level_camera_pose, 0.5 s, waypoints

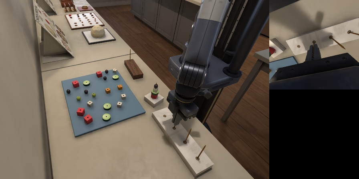R 185 513 402, 0 100 -1, 43 -1 -90, 3. Base. Camera 590, 3 66 75, 100 -5 0
R546628350500600499543499410003 B500500500

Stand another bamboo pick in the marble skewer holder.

R547629350500600500542500409000
